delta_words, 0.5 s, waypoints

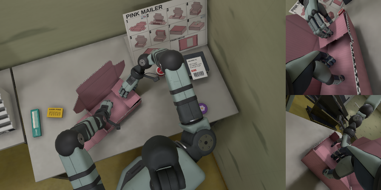R -62 1279 453, -10 99 -9, -71 -13 -70, 42, tips 13 13 104, 17 67 105, 4 69 105, -11 69 102. L -162 1328 370, 0 100 1, -14 1 -99, 45, tips 13 -11 104, 18 -68 105, 4 -68 105, -10 -69 102. Base. Camera 2143, 0 95 33, 100 0 0

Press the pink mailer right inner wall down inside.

R left 1 down 15 away 1 tipaway 5 tipright 6 close 12t500506499i500496500m500496499r500492500 L down 13 near 3 tipaway 0 close 3t501497501m500500501r500500500 B500500500
